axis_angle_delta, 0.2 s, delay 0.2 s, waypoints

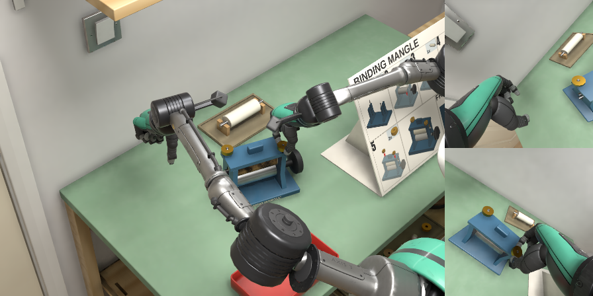R 563 39 954, -2 -2 -100, 97 -25 -1, 12, tips 16 28 124, 15 66 125, 7 45 62, -10 43 56, -22 41 51. L 684 277 1012, 0 0 -100, -96 29 0, 32, tips 15 -15 124, 15 -79 125, 6 -44 74, -10 -40 66, -22 -39 60. Base. Camera -108 850 1967, 52 -49 -70, -68 -74 1

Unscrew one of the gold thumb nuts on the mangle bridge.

right position: 0.0 0.0 0.0; rotation: 0.03 0.01 1.00 29.2; gripper: 0.0; thumb: -0.1 1.2 -0.3; index: 0.1 -0.9 -0.3; middle: 0.0 -0.1 0.1; ring: 0.0 0.0 0.0; little: 0.1 -0.1 0.1
left position: -0.1 0.0 -0.1; gripper: 3.2; thumb: 0.0 0.0 0.0; index: 0.0 0.1 0.0; middle: 0.0 0.0 0.0; ring: 0.0 0.0 0.0; little: 0.0 0.0 0.0
base: 0.0 0.0 0.0
